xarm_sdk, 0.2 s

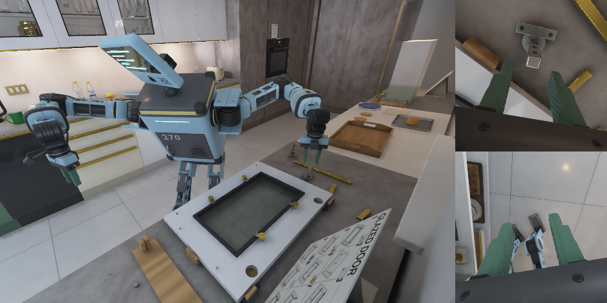R 473 -301 164, 0 0 -100, -26 -97 0, 40. L 114 630 113, 1 0 -100, 8 100 0, 40. Base. Camera 978 446 610, -86 -21 -47, -21 98 -5
right.set_servo_cartesian([473.3, -300.6, 163.8, -179.9, -0.1, -15.0])
right.set_gripper_position(312)
left.set_servo_cartesian([113.8, 629.9, 113.0, 179.9, 0.3, 175.4])
left.set_gripper_position(309)
base.move(0.0, 0.0, 0.0)

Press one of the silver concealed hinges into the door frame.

right.set_servo_cartesian([473.5, -300.7, 163.4, -180.0, -0.1, -14.9])
left.set_servo_cartesian([110.0, 633.8, 108.3, 180.2, -0.1, 175.2])
base.move(-0.1, 0.1, 0.0)
